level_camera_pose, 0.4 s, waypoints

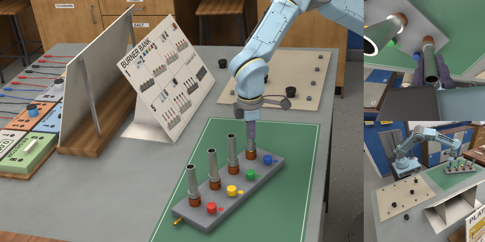R 107 748 1136, 0 100 0, -13 0 99, 21. Base. Camera 860, -6 52 85, 99 11 0
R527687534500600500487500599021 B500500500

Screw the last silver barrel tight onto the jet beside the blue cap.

R526687535500600500518500598012
